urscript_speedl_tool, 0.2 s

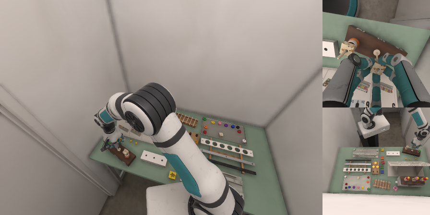R -275 739 409, -1 100 1, -46 -2 89, 22, tips 0 -18 146, 19 -6 147, 13 17 147, -11 15 146, -19 -6 147. Base. Camera 877, 0 72 70, 100 0 0

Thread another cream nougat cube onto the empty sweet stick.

speedl(in_tool([-0.004, -0.004, 0.106, 0.00, 0.00, 0.00]), a=5)
rq_move(243)
set_thumb([0.000, 0.000, 0.000])
set_index([0.000, 0.000, 0.000])
set_middle([0.000, 0.000, 0.000])
set_ring([0.000, 0.000, 0.000])
set_little([0.000, 0.000, 0.000])
set_base([0.000, 0.000, 0.00])
